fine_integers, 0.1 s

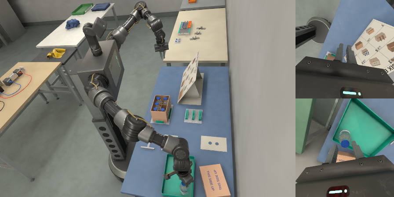R 541 -634 134, 0 0 -100, -57 82 0, 44. L 430 348 298, 0 0 -100, 99 13 0, 12. Base. Camera 564 -1090 1222, -17 71 -69, 98 7 -17
54095,-63388,13438,9440,-29947,-15,4429,43048,34830,29754,-20714,-23595,15,1205,0,0,0

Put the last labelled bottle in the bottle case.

54211,-63384,11816,9445,-29950,-6,4429,43080,34840,29739,-20714,-23595,22,1205,5,-1,-1
